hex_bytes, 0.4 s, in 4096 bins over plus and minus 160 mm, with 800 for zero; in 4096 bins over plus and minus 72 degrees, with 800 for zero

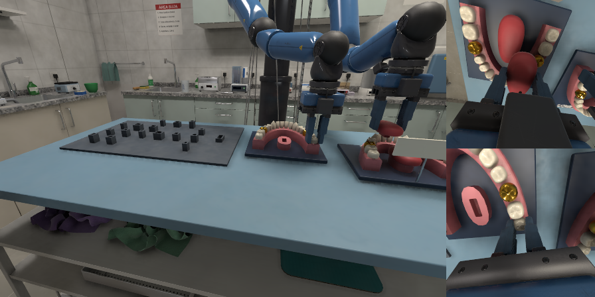R 252 193 539, 0 100 1, 99 1 -15, 20. L 416 146 506, 0 100 1, -97 0 23, 48. Base. Camera 1151, 0 38 92, 100 0 0

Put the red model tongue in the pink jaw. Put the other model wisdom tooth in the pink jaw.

8007FF804800800800A1180080080080080080097C800800800
